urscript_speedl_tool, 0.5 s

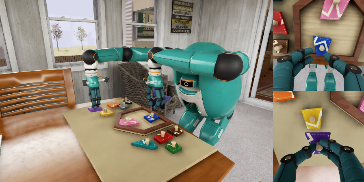R -214 312 794, 2 100 0, 54 -1 -84, 6, tips 0 -13 145, 12 11 147, -12 10 146. L 86 300 756, 0 100 0, -58 0 82, 25, tips 0 22 145, 12 -21 147, -12 -20 147. Base. Camera 403, 0 29 96, 100 0 0

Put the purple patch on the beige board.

speedl(in_tool([-0.042, -0.033, 0.012, 0.00, 0.00, 0.00]), a=5) # right
rq_move(255) # right
set_thumb([0.000, 0.000, 0.000]) # right
set_index([0.000, 0.000, 0.000]) # right
set_middle([0.000, 0.000, 0.000]) # right
speedl(in_tool([0.003, 0.024, -0.002, -0.01, 0.00, 0.04]), a=5) # left
rq_move(205) # left
set_thumb([0.000, 0.000, 0.000]) # left
set_index([0.000, 0.000, 0.000]) # left
set_middle([0.000, 0.000, 0.000]) # left
set_base([0.000, 0.000, 0.000])
